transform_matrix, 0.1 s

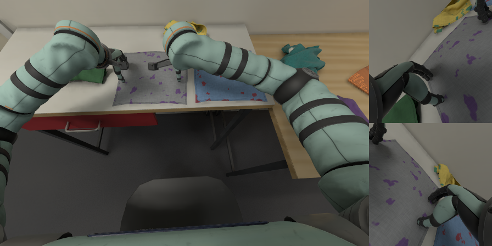R 560 -10 867, 3 0 -100, 100 -3 3, 50, tips 13 9 105, 18 71 106, 3 72 105. L 565 187 869, 2 0 -100, -100 3 -2, 50, tips 13 -8 105, 18 -71 106, 3 -71 106. Base. Head -3 52. Camera 191 -4 1242, 41 -4 -91, -6 -100 1
right matrix: 0.028 0.999 0.027 0.560 1.000 -0.027 -0.002 -0.010 -0.001 0.027 -1.000 0.867; gripper: 0.050; thumb: 0.013 0.009 0.105; index: 0.018 0.071 0.106; middle: 0.003 0.072 0.105
left matrix: -0.031 -0.999 0.018 0.565 -1.000 0.031 -0.002 0.187 0.002 -0.018 -1.000 0.869; gripper: 0.050; thumb: 0.013 -0.008 0.105; index: 0.018 -0.071 0.106; middle: 0.003 -0.071 0.106
base: 0.000 0.000 0.000
head: -0.058 0.902

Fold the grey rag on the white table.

right matrix: 0.027 0.999 0.027 0.559 1.000 -0.027 -0.001 -0.009 0.000 0.027 -1.000 0.864; thumb: 0.013 0.008 0.105; middle: 0.003 0.071 0.105
left matrix: -0.031 -0.999 0.018 0.564 -1.000 0.031 -0.003 0.185 0.003 -0.019 -1.000 0.865; gripper: 0.046; thumb: 0.013 -0.009 0.105; index: 0.018 -0.072 0.106; middle: 0.003 -0.070 0.106
